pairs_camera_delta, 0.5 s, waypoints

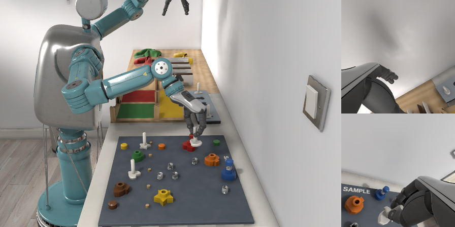R 79 57 1093, 7 93 35, 78 17 -60, 3, tips 16 37 124, 21 55 125, 4 55 125. L 24 -500 1700, 0 91 41, -97 10 -23, 96, tips 15 12 123, 21 -106 124, 4 -106 125. Base. Camera 652, 0 -91 -41

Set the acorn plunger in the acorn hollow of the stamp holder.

R: position x=+13 y=-49 z=+114 rotation rx=-0.1 ry=-11.7 rz=-5.0 grip=-3 thumb thumb_x=+0 thumb_y=+9 thumb_z=-3 index index_x=+0 index_y=-5 index_z=-2 middle middle_x=+0 middle_y=-4 middle_z=-2 | L: position x=+1 y=+1 z=+0 | base forward=+0 left=+0 turn_left=+0.0
